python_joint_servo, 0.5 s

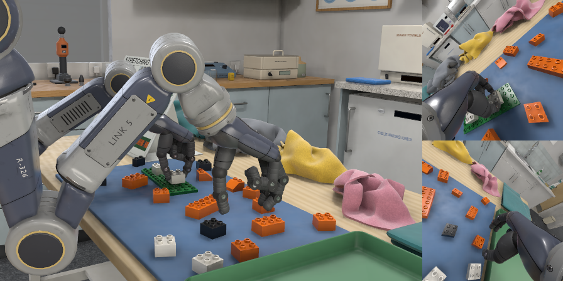R joints -14 20 35 124 -3 -104 -16, 431 -279 98, 0 0 -100, 99 -14 0, 52, tips 15 13 124, 24 80 125, 6 80 125, -10 40 66, -21 40 60. L joints -6 20 -18 105 -7 -89 20, 491 71 42, 1 0 -100, -100 7 -1, 11, tips 15 -28 125, 15 -63 126, 7 -45 63, -10 -42 56, -22 -42 51. Torso joints 534. Base. Camera 44 -829 338, 50 84 -22, 86 -51 2
right.servo_j([-0.253, 0.348, 0.606, 2.158, -0.044, -1.808, -0.278])
right.gripper.move(0.052)
right.move_thumb(0.015, 0.013, 0.124)
right.move_index(0.024, 0.080, 0.125)
right.move_middle(0.006, 0.080, 0.125)
right.move_ring(-0.010, 0.040, 0.066)
right.move_little(-0.021, 0.040, 0.060)
left.servo_j([-0.112, 0.350, -0.315, 1.831, -0.116, -1.547, 0.342])
left.gripper.move(0.011)
left.move_thumb(0.015, -0.028, 0.125)
left.move_index(0.015, -0.063, 0.126)
left.move_middle(0.007, -0.045, 0.063)
left.move_ring(-0.010, -0.042, 0.056)
left.move_little(-0.022, -0.042, 0.051)
torso.move(0.534)
base.move(0.000, 0.000, 0.000)

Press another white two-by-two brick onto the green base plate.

right.move_middle(0.006, 0.079, 0.125)
right.move_little(-0.021, 0.039, 0.060)
left.servo_j([-0.114, 0.339, -0.320, 1.826, -0.123, -1.527, 0.341])
left.gripper.move(0.000)
left.move_thumb(0.016, -0.043, 0.121)
left.move_index(0.017, -0.051, 0.122)
left.move_middle(0.007, -0.045, 0.064)
left.move_ring(-0.010, -0.042, 0.057)
